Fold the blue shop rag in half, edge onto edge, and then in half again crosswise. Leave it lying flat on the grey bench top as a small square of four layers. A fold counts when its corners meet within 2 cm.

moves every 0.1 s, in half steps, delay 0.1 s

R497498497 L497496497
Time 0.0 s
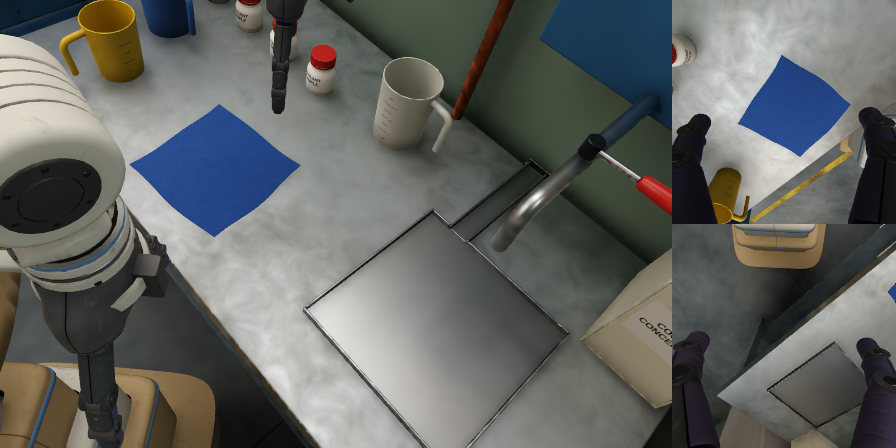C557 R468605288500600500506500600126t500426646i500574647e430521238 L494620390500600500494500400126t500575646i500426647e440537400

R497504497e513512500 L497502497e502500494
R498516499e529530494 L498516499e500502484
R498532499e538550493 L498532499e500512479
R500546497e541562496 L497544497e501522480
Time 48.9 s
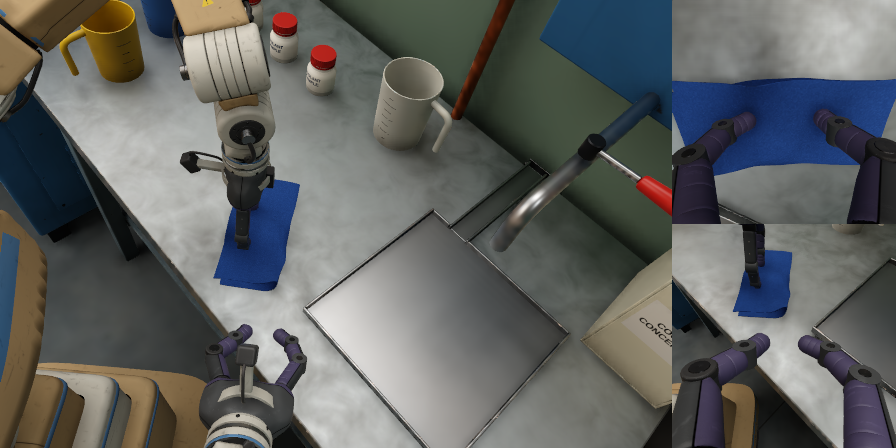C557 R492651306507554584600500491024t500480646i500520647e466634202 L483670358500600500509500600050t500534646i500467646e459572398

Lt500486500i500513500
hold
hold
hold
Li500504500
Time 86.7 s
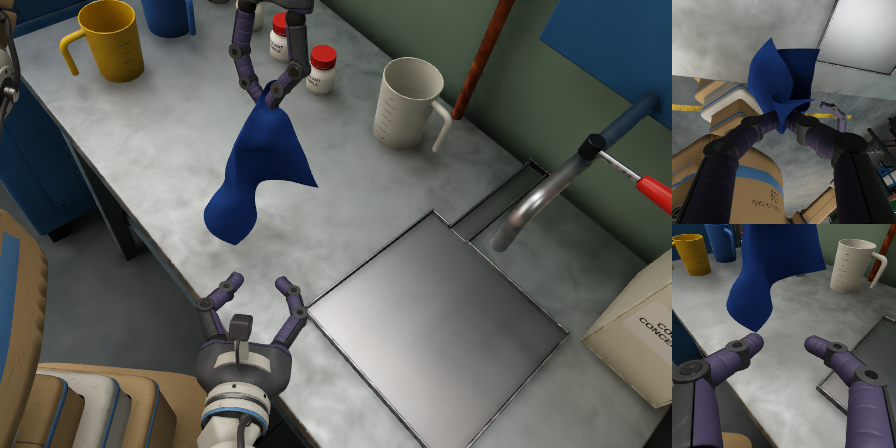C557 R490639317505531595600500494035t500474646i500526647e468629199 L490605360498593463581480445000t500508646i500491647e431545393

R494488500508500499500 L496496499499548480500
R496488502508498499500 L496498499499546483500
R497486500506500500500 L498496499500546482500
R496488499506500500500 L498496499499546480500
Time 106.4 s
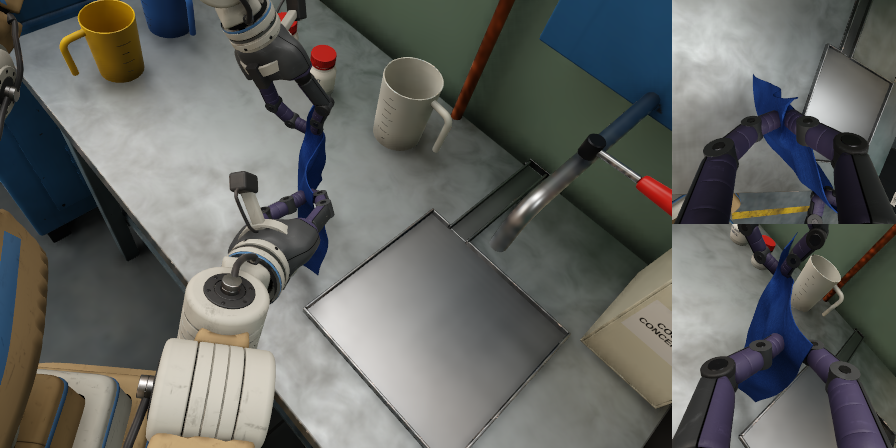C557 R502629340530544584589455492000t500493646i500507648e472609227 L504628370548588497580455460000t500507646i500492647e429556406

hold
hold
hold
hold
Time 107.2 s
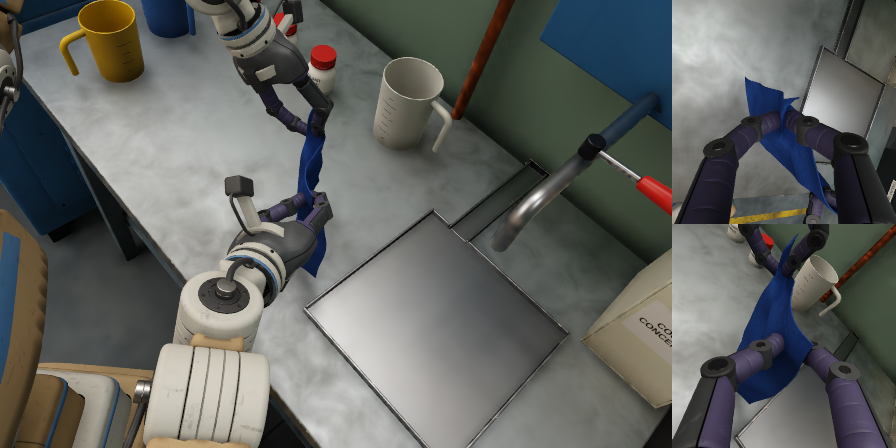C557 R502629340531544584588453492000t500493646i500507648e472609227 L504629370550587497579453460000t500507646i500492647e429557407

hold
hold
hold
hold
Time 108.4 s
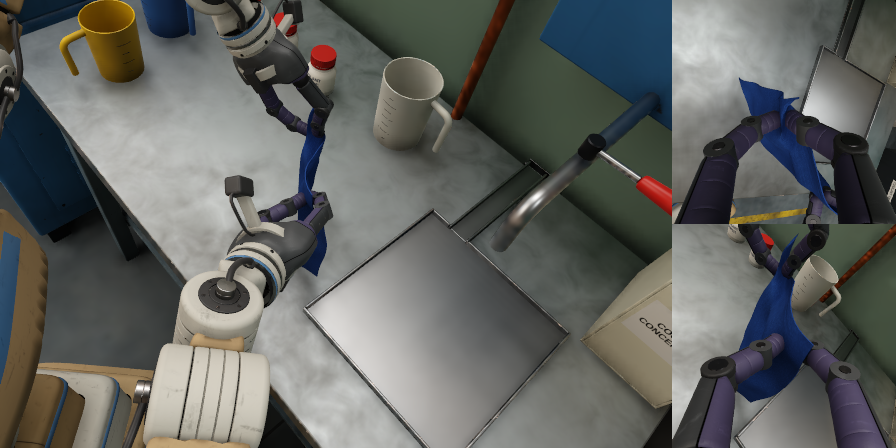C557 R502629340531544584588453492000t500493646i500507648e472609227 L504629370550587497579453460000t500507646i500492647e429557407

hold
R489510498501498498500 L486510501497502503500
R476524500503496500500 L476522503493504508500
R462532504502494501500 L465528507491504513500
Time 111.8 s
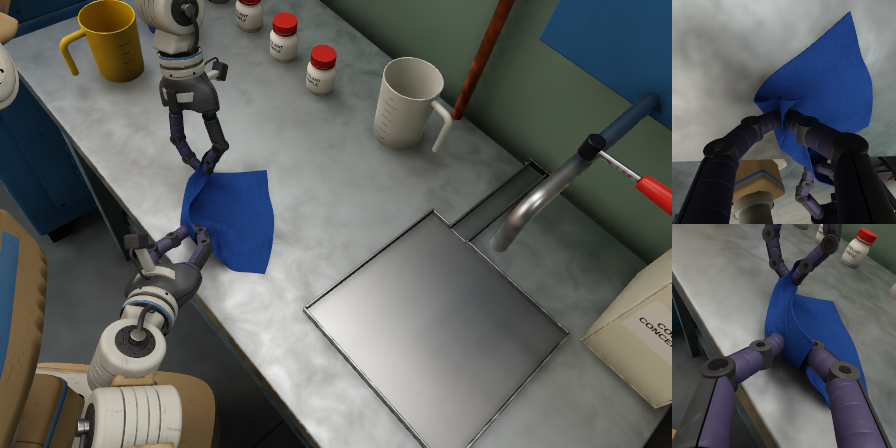C557 R463663347507541591597477503000t500493646i500507648e465634227 L465662378511593466589475461000t500507646i500492647e408582423

R508486494498500511500 L508486494506500511500e557550504
R508486494498500511500 L506488500505498510500
R510488495499500510500 L506488500505498510500e536492492
R512488495500500513500 L512488492505500512500e544462485
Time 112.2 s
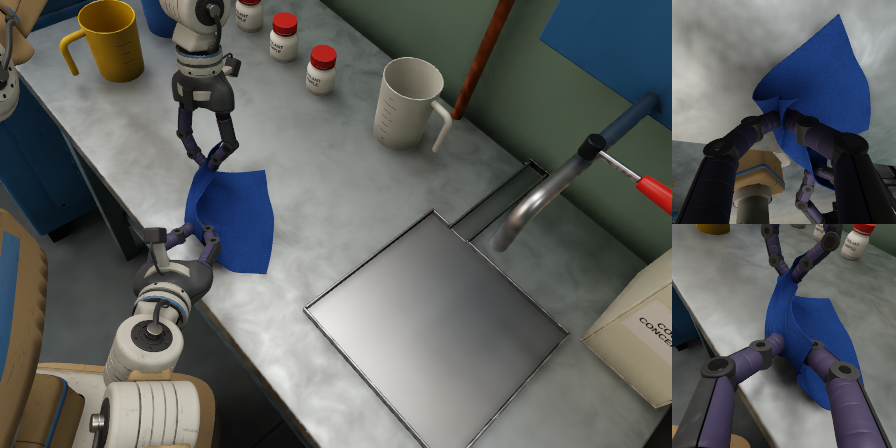C557 R465659346503543590599488502000t500493646i500507648e466632227 L467659378501596471591487461000t500507646i500492647e420591424

R523492491499502520500 L525490487508500518500e563412464
R533496489499502526500 L534496485512502523500e586394440
R539506489498500527500 L539506486513502525500
R540514490496500529500 L541514486513502525500
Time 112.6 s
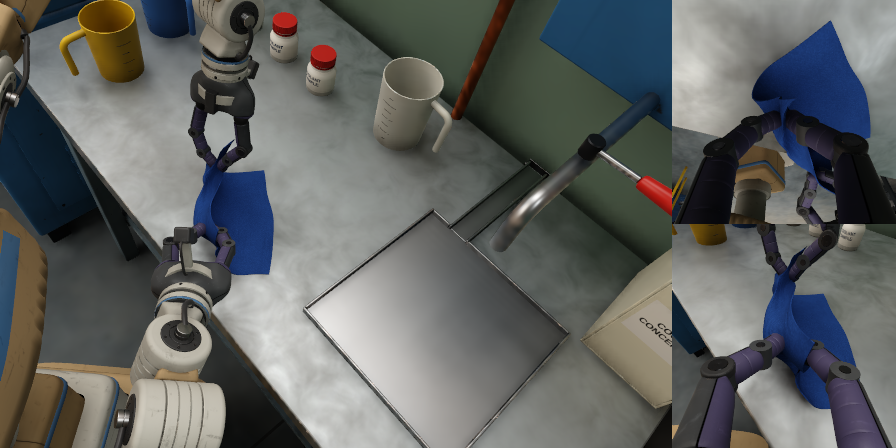C557 R470658345498544590600502501000t500493646i500507648e467630226 L472658376488597477592503461000t500507646i500492647e433575416

R538518490496502529500 L539520489512502523500
R533522489498502527500 L536522489512504523500
R529522491496502526500 L529524491512504523500
R524520494495502527500 L525522492513504525500
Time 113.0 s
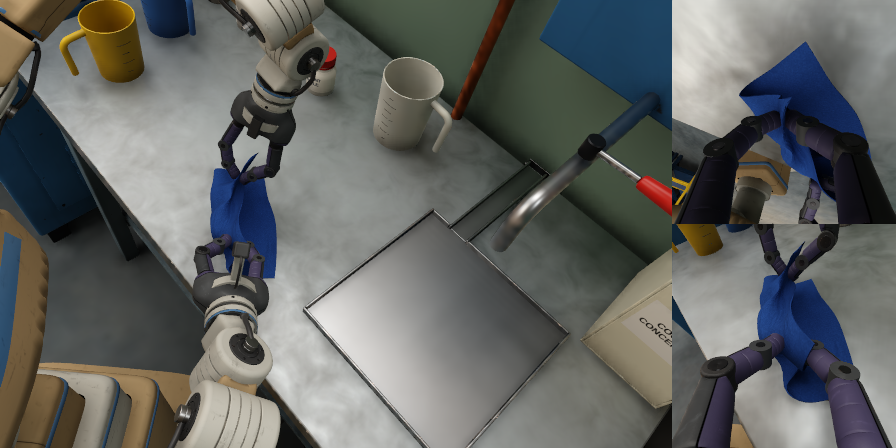C557 R479663343488544589597525501000t500493646i500507648e467629228 L480662374468594487589524461000t500507646i500491647e455568399

R517518496496502529500 L522520496514504523500e578550428
R511512494498500524500 L512514492510504519500e561578460
R504504495 L498508493504502511500e534558482
R498498499 L493500499
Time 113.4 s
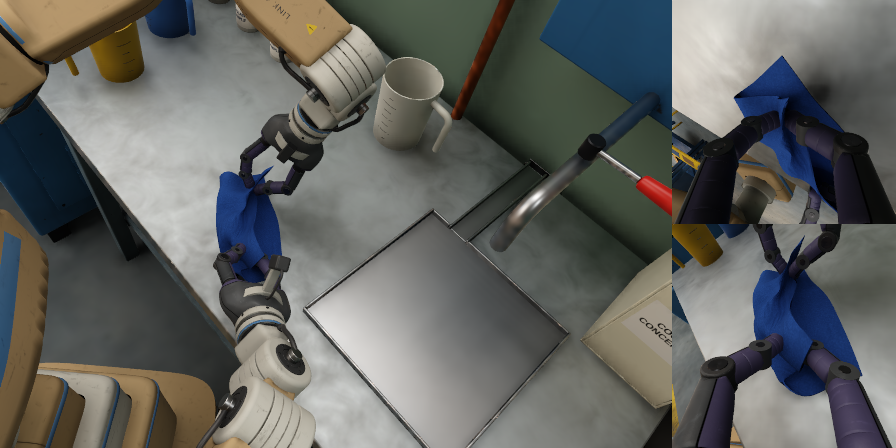C557 R484667342479543588590544500000t500493646i500507648e466627235 L485667373452588496581543461000t500507646i500491647e471578385

R496496499500502500500
hold
hold
hold
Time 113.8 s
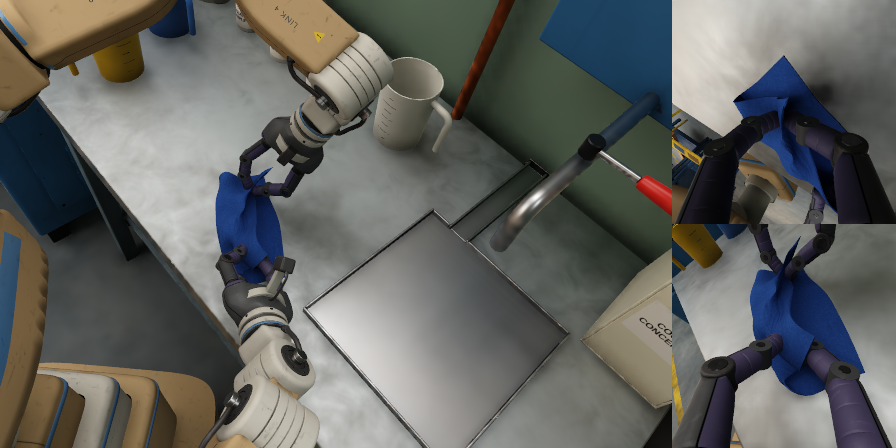C557 R484667342479543588589545499000t500493646i500507648e466627235 L484667373451587496581544461000t500507646i500491647e472580386

R500494497498502499500 L498496499501496498500
R505490497497506497500 L498496496504494495500
R511488496497508497500 L498496496502494494500e495490503
R514490496497508497500 L497498495502494494500
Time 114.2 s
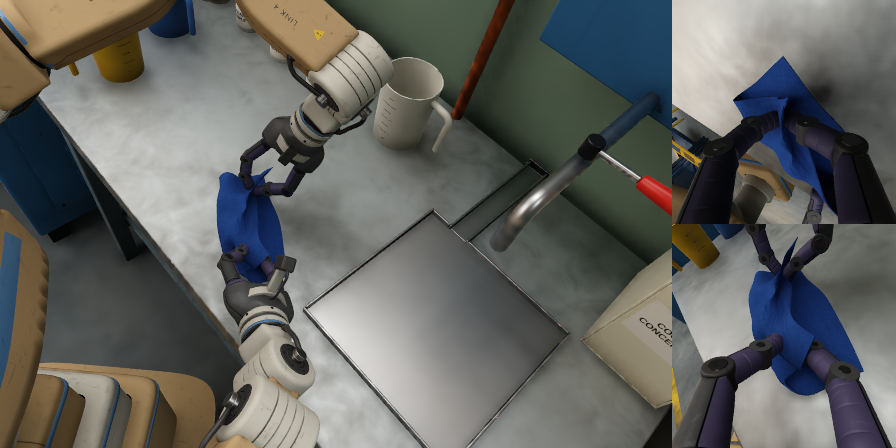C557 R485667342481544588589545497000t500493646i500507648e466627234 L485667373452588496582543463000t500507646i500491647e471580386

R514494496497506497500e496500510 L495498496504494493500
R515498497497506497500 L495496496504494493500e492494509
R510500498497508497500 L495496496502494494500
R508500497498508496500 L495496496502494494500e493490505
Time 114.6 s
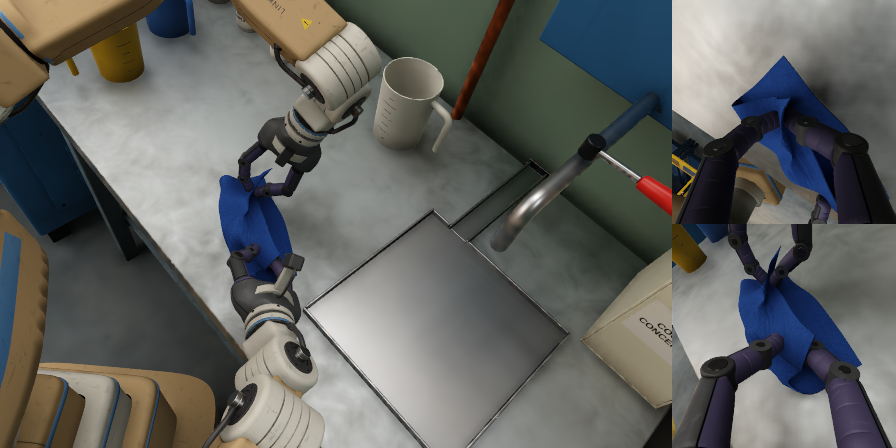C557 R489666342486547587590543491000t500493646i500507648e466627235 L485667372457590496586540468000t500507646i500491647e469578389

hold
L497498497
R497498497
hold
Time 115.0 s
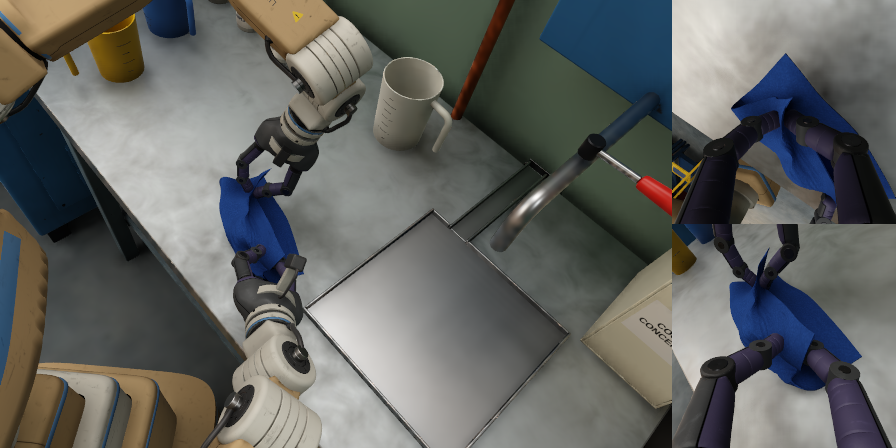C557 R490667342490548587590541488000t500493646i500507648e466627234 L485667372459591496588538470000t500507646i500491647e467576390

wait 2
L496496499
hold
L496498499
hold
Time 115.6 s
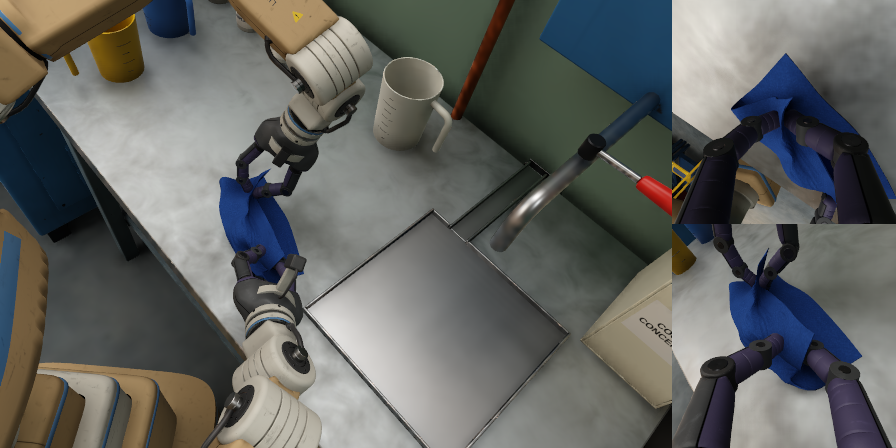C557 R490667342490548587590541488000t500493646i500507648e466628234 L484667372459591496588538470000t500507646i500491647e467576390

hold
hold
R504496495500502494500 L511494499499502492500
R512494495501504490500 L525494498499504486500e497482492
R520494496500504487500 L535494499497504485500e500484487
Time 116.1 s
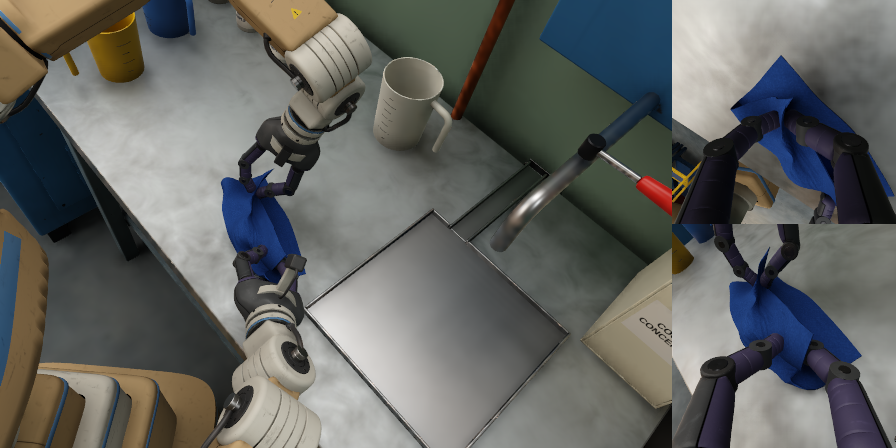C557 R491667342492548587591539487000t500493646i500507648e466628234 L487667372463593496589534469000t500507646i500491647e467576391

R525494495502504486500 L544492498499504483500e503494490
R524494497500506487500 L548492499499504483500
R524494497500506487500 L545492499497504485500
R521494497500504487500 L538494499496504483500
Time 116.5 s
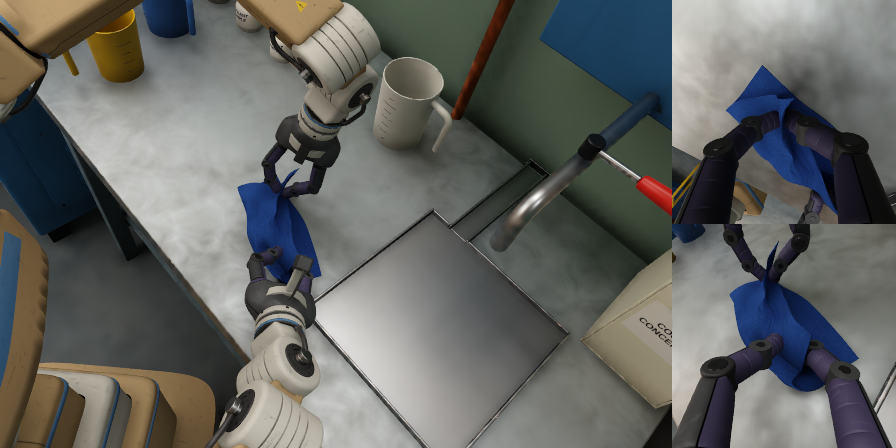C557 R497666342500548588594530484000t500493646i500507648e466627233 L497666372473596495591524466000t500507646i500491647e467573389

R514496496500504487500 L530494499499504483500
R505496497 L517494499499504489500e500508506
R500496497500502497500
hold
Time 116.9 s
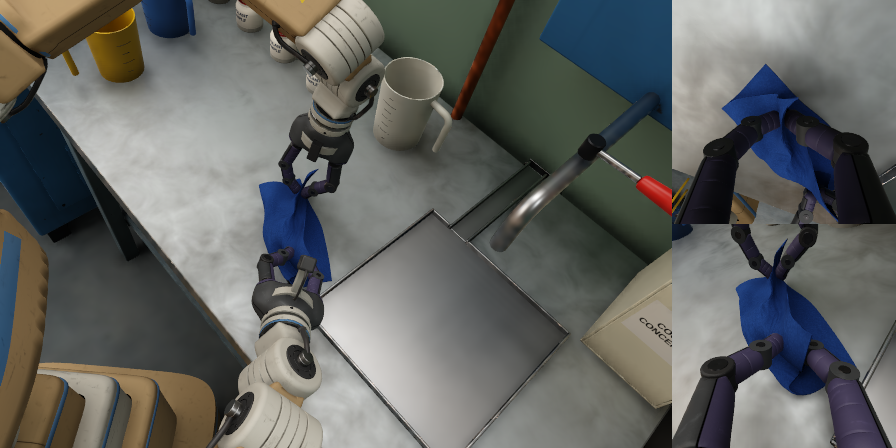C557 R500666341505548588596523482000t500493646i500507648e467627233 L503666372482598494592515463000t500507646i500491647e466573390

hold
R495476496499494489500 L489476501498498490500
R494454498500488479500 L482452500496498480500
R490442499500486476500 L470440501493500478500
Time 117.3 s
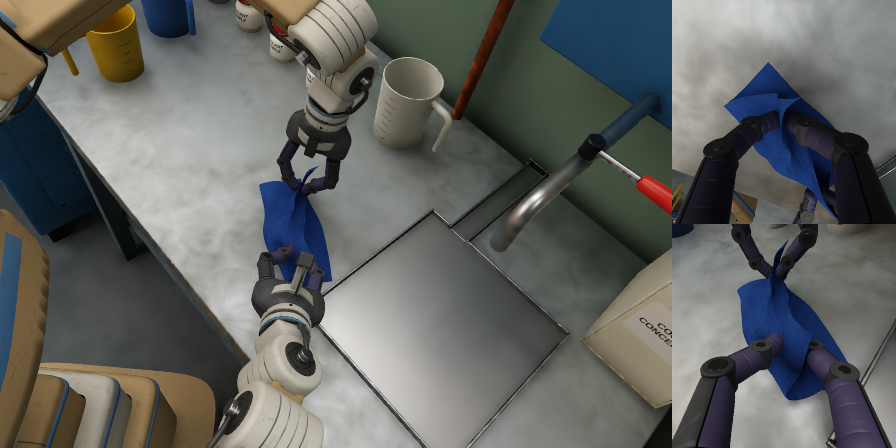C557 R500663341506548588597517484000t500493646i500506647e467627232 L502663372487599493593509464000t500507646i500491647e464573392

R489442498500488476500 L463440500489500480500
R483442498501486474500 L456440499489500480500
R476446500501486474500 L450446499489500480500
R466460500502488476500e509480487 L443460501489500482500e417516553
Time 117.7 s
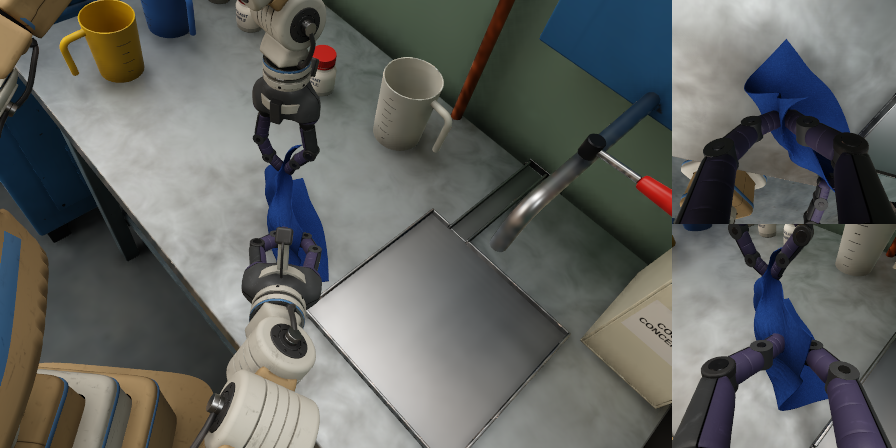C557 R497651342505547588600498495000t500494646i500506647e470621230 L494650372505599486593490464000t500507646i500491647e447569407

R456476502502486476500i500455463e506490487 L436478503489502482500e414528550
R449500504501486474500 L435502505486502485500e420554550
R449520504501488477500 L442522506485502493500e438578544
R462522501502492483500 L461524503490502497500e464572530
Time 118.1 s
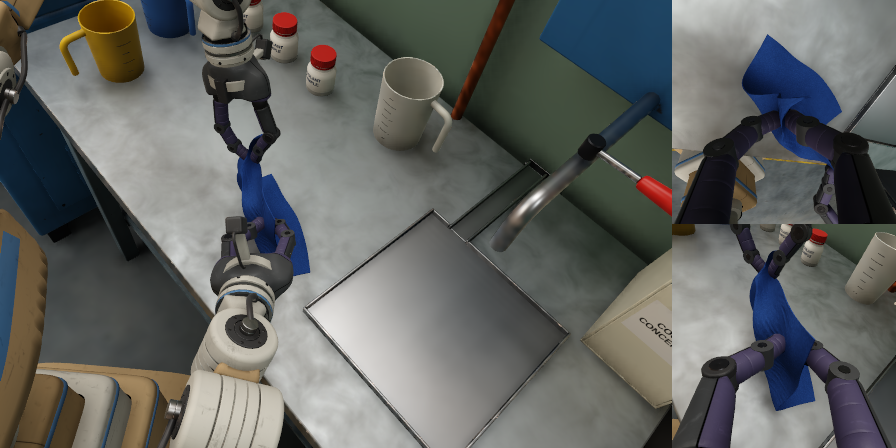C557 R488648343506545589598480504000t500495646i500506647e471619226 L482648373517596476590475465000t500507646i500492647e427578419

R477514499501496490500 L479516500494502498500e484548513
R484508497500496494500 L482510503497500500500e487534510
R483510498500496494500 L482508506497498500500e488538508
R483510501501498493500 L484508500496502499500e492538506
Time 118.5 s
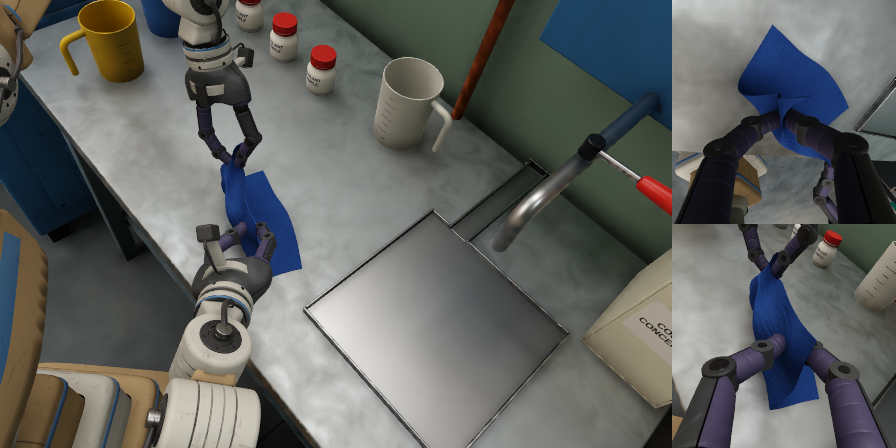C557 R483652343506544589596472508000t500495646i500506647e470623225 L477652374518594471590472466000t500507646i500492647e421591424

R484510500501498493500 L485510495497506500500e486500504
R486510498501496493500 L486510498497504500500e463444500
R480514499501496493500 L479514503496500499500e450422491
R465528501500494484500 L465526507490502496500e434430488
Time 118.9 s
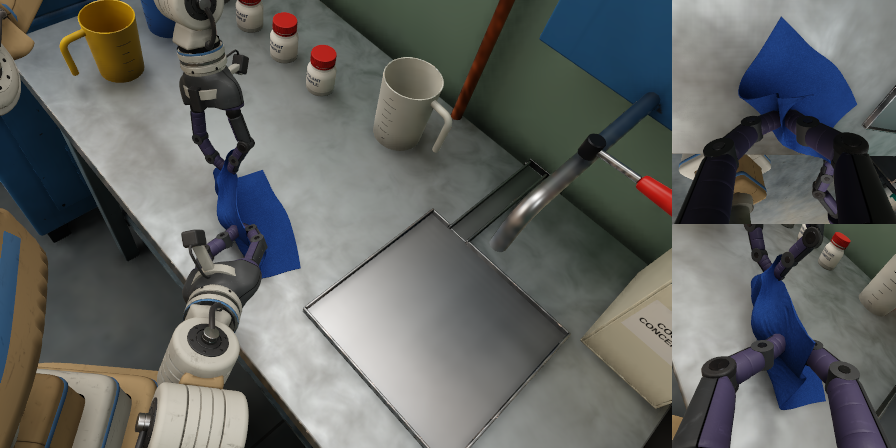C557 R480655343506544590594467510000t500495646i500506647e469625225 L474655373518593467589471464000t500507646i500492647e417591424

R453542502500492479500 L455538509484504494500e431452488
R452542504501494480500 L454540508484502488500
R458538503502496486500 L455538506487502484500
R463530503500496487500 L462528507490502481500
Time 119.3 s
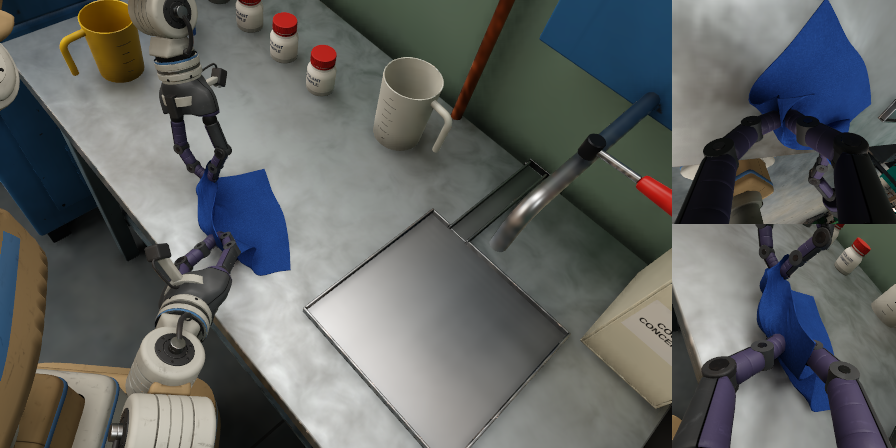C557 R471664344508542590588455514000t500495646i500506647e467631224 L465664375523588458586461466000t500507646i500492647e403579421

R470518501502496489500 L472518505490502484500
R484508500501498493500 L483510501495502490500
L493502499
hold
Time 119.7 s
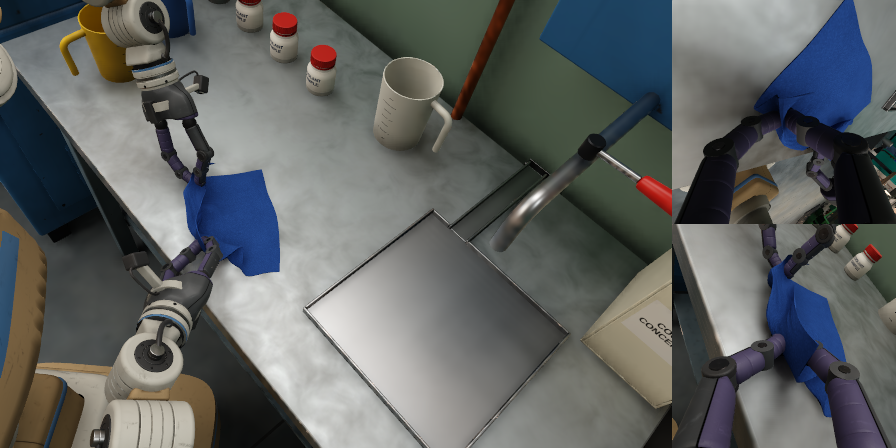C557 R466668345509542591585449515000t500495645i500506647e465636225 L461668376530583453581452467000t500507646i500492647e394577419

R497496497
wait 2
Lt500469480i500543468
Lt500484489i500527482
Lt500512499i500495498
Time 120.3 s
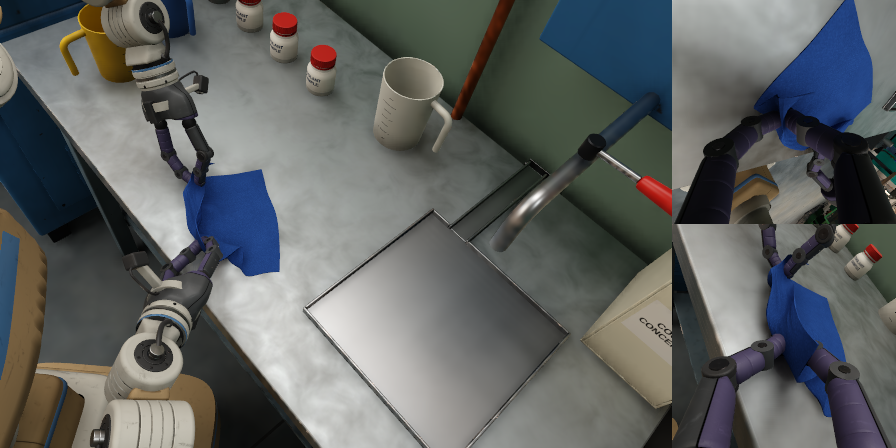C557 R466668345509542590585449515000t500495645i500506647e465636225 L461668376530583453581452467000t500507646i500492647e394576419

Lt500529500i500472500
Lt500531501i500466501
Lt500521500i500475501
R498498499 Lt500507500
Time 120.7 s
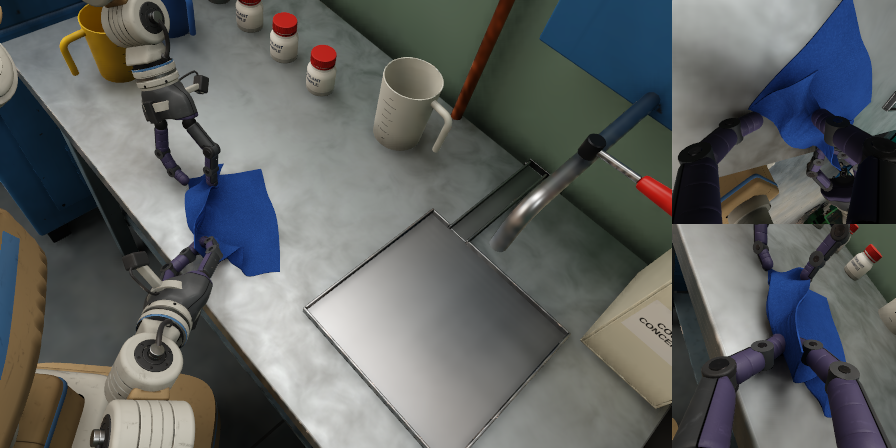C557 R466668345509542591585449515000t500495645i500506647e465636225 L461668376530583453581452467048t500536646i500472646e394576419

Lt500501500i500488501
Lt500499500i500488501
Li500486502
Lt500499500i500486502
L494502500i500485502
Li500484502
L493502502i500482502
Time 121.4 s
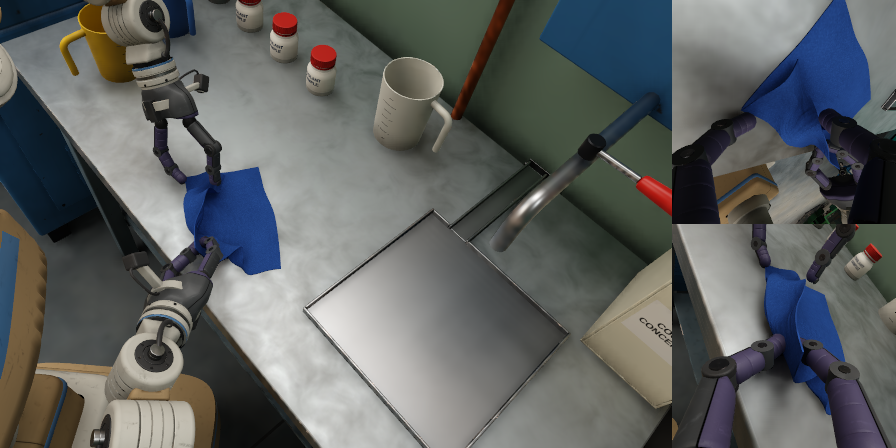C557 R466668345509542591585449515000t500495645i500506647e465636225 L461667376530583453581452466055t500539646i500468645e394576419

L489498504i500481502
L481494507500498503500i500481502
L477486509503498505500i500481501
L479476509505498507500
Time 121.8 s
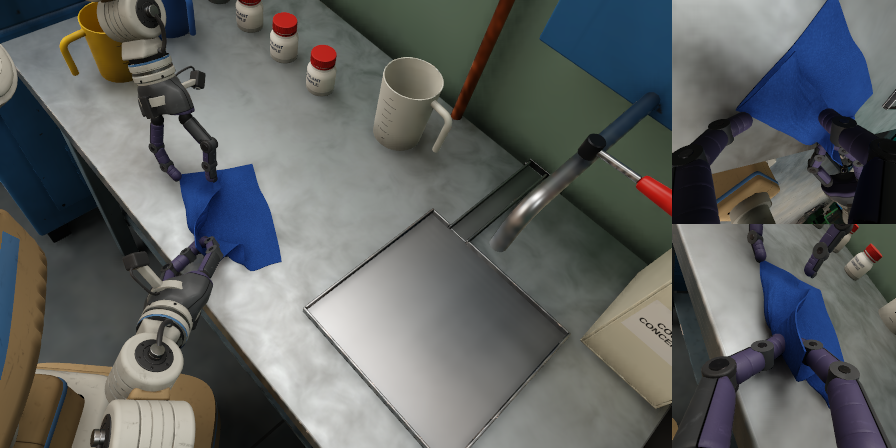C557 R466668345509542591585449515000t500495645i500506647e465636225 L459666377530583453582453467060t500539646i500463647e392574418

L486468507505500507500
L495460503503500508500i500508499
L502458501503498508500i500513499
L508458499505498507500i500512499
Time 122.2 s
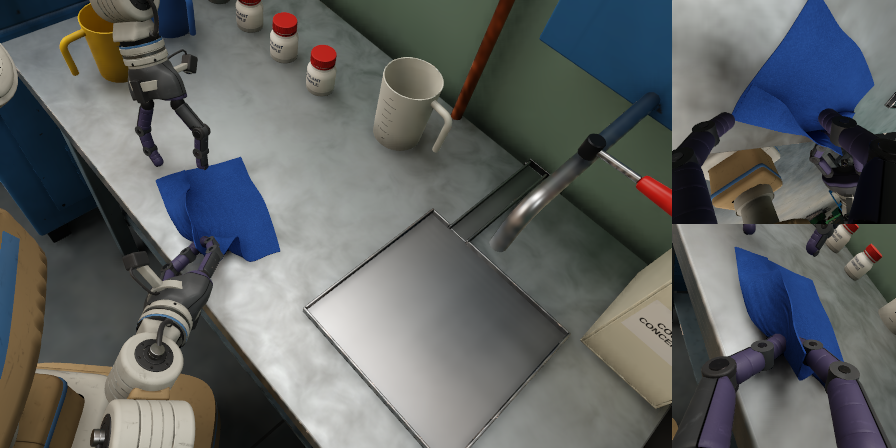C557 R466668345509542591585449515000t500495645i500506647e465636225 L456660379525587457584459466073t500539646i500450647e390569414

L513458498503500505500
L517462496502500507500i500503500
L517464496503500508500
L518468494505498507500
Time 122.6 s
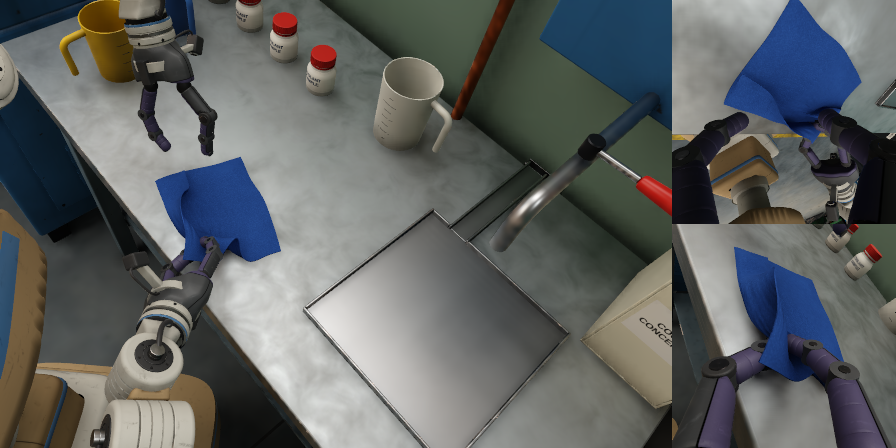C557 R466668345509542591585449515000t500495645i500506647e465636225 L459652379521589459587464466061t500539646i500461646e392566413

L515472495503498505500
L507482495
hold
hold
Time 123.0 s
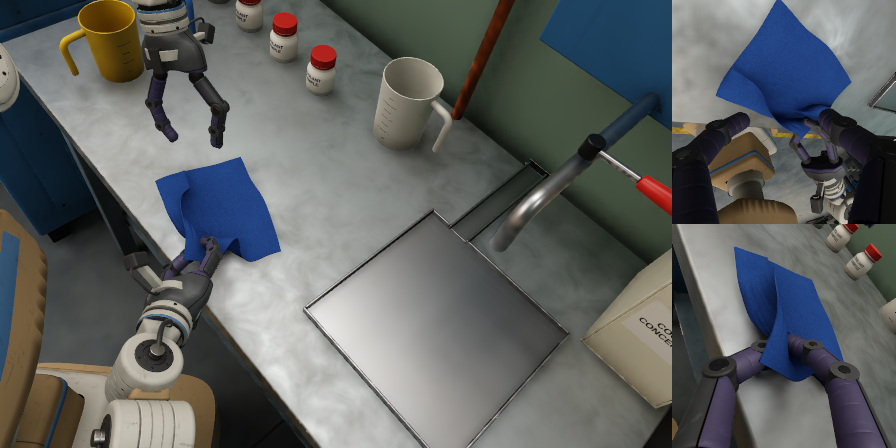C557 R466668345509542591585449515000t500495645i500506647e465636225 L462646379517591462589469466060t500539646i500462646e396563413

L501496496503502500500
L512496486511514499500
L524498476518524497500
L534502466522528496500
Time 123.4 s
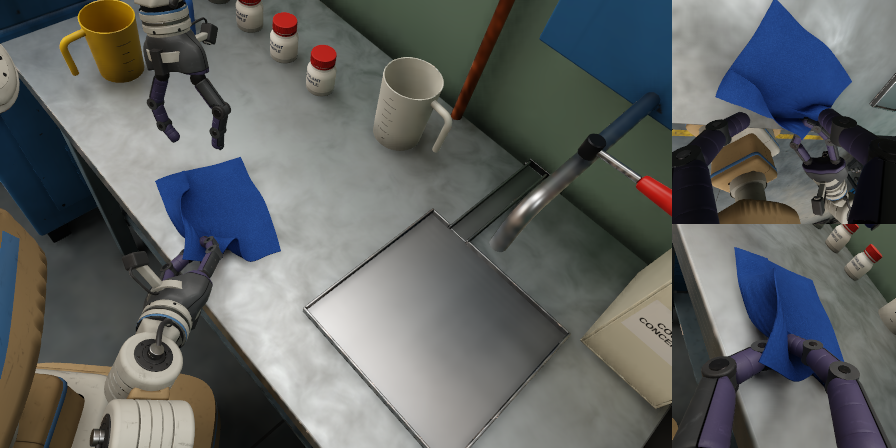C557 R466668345509542590585449515000t500495645i500506647e465636225 L463646378515592464587470461060t500539646i500462646e399562413

L541504462524530497500
L544508458524530497500
L546516453524530494500
L545526454524530494500
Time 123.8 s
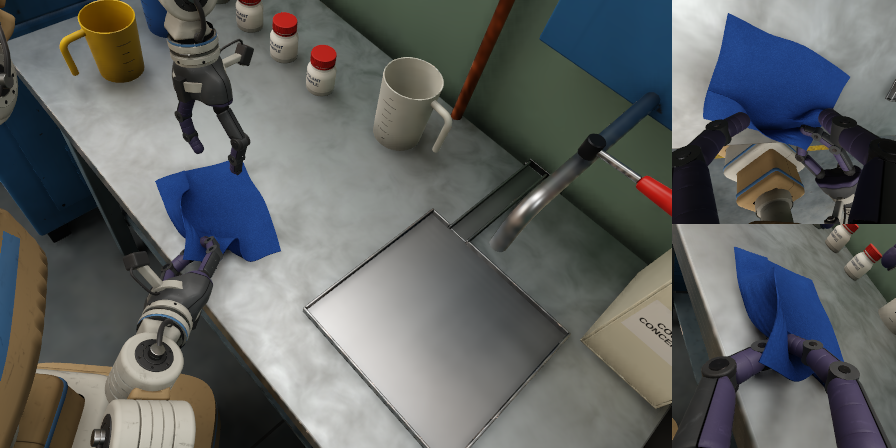C557 R467668345509542591585449515000t500495645i500506647e465636225 L472648370511597479575478438060t500539646i500462646e419557409

L539534457522530496500e604490447
L529542467521530494500e594514462
L518546479521530494500e584526467
L509544487522530496500e573528470
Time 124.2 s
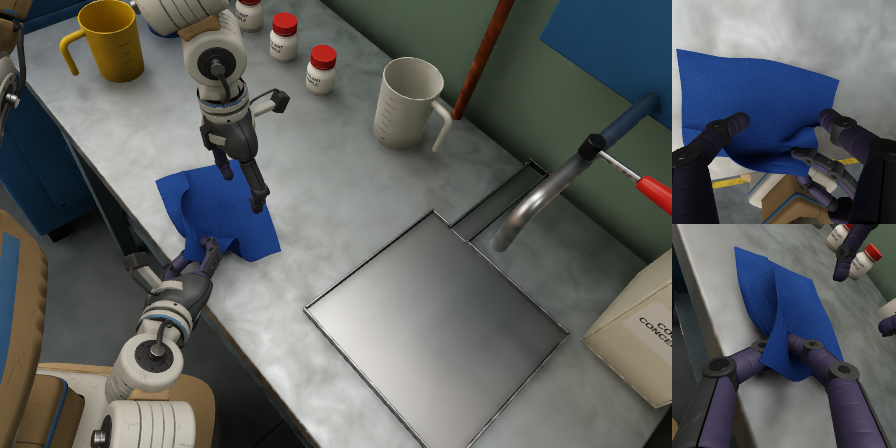C557 R467668345509542591585449515000t500495645i500506647e465636225 L481656362510599494558489419060t500539646i500462646e441554398

L502536491522528496500e563530473
L500518494514516496500
hold
hold
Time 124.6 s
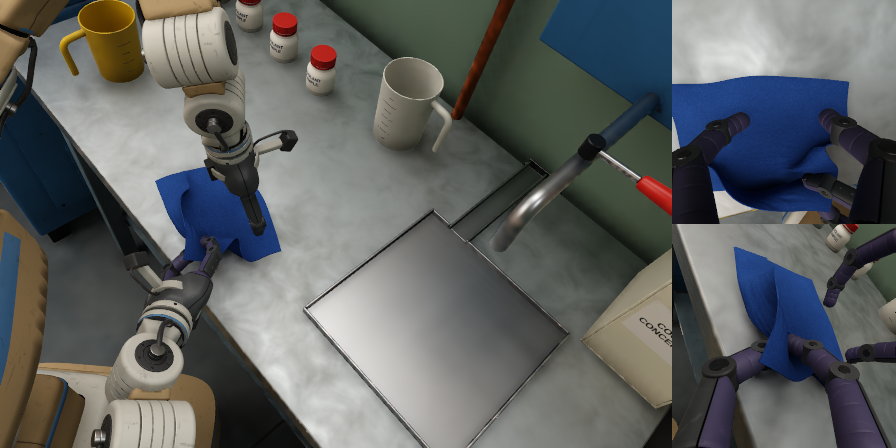C557 R467668345509542591585449515000t500495645i500506647e465636225 L483665361512599506542501409060t500539646i500462646e454558392

hold
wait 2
L498496499
hold
hold
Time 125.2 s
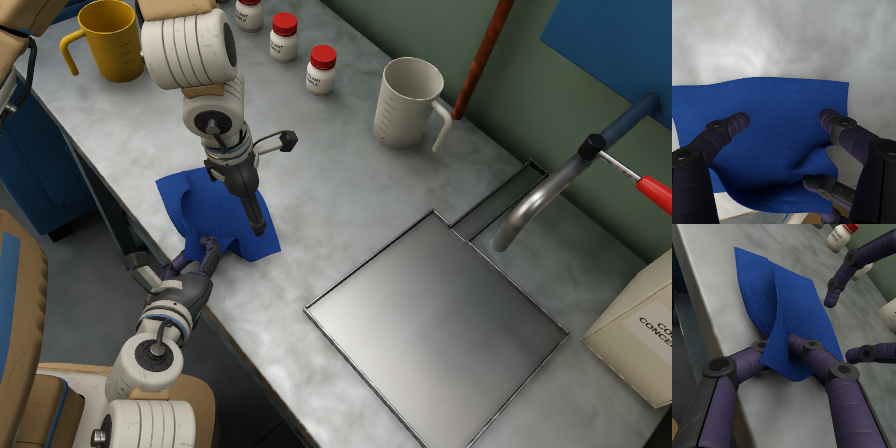C557 R466668345509542591585449515000t500495645i500506647e465636225 L483664361513599506542501409060t500539646i500462646e454558392

L498500499
L498510499
L498522499
L498522499
L498514499
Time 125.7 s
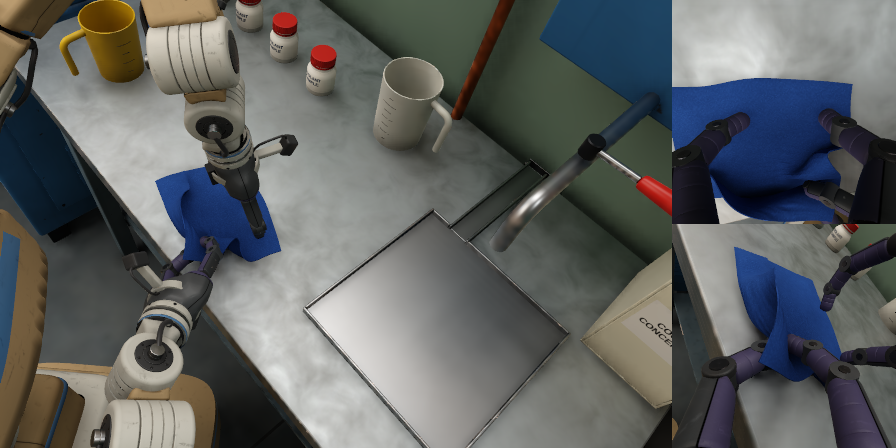C557 R466668345509542591585449515000t500495645i500506647e465636225 L483667361513599506542501409060t500539646i500462646e456560391

L498508499
L498502499
L497500497
L497502497
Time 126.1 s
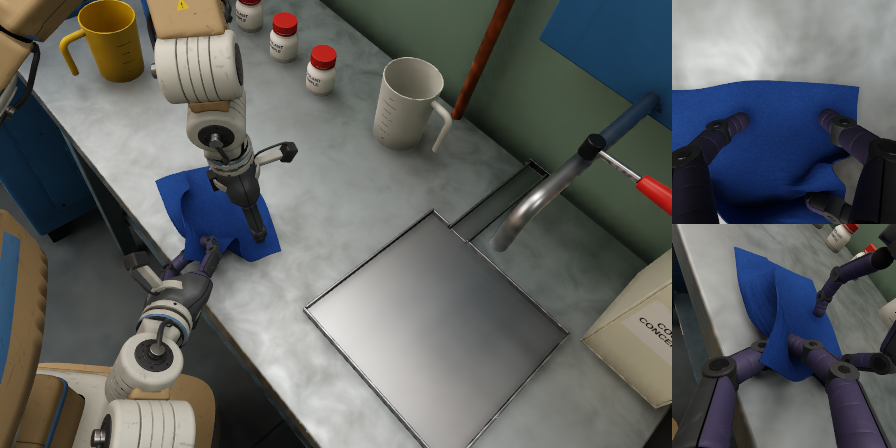C557 R466668345509542591585449515000t500495645i500506647e465636225 L483670361513599506542501409060t500539646i500462646e458562391

L498502499
L497502500
hold
hold
